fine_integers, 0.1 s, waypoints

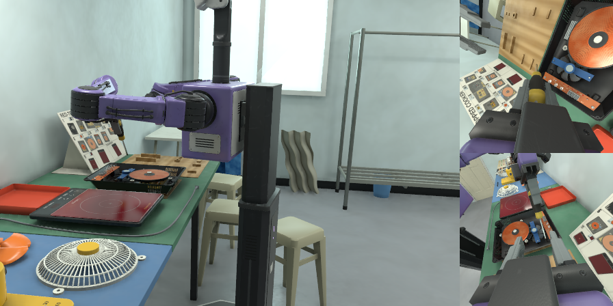R 478 -218 250, 0 89 -46, 100 0 0, 54. L 487 -38 223, 11 -58 -81, -30 76 -58, 29. Base. Camera -405 1426 510, 27 -94 -22, -96 -29 4
47845,-21755,24973,-15504,-15602,-9400,5419,48674,-3834,22264,-5043,29382,-9686,2861,0,0,0

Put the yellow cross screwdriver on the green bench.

47841,-21543,24939,-15503,-15600,-9396,5719,48317,-5863,21951,-2604,29204,-10926,0,13,-1,0
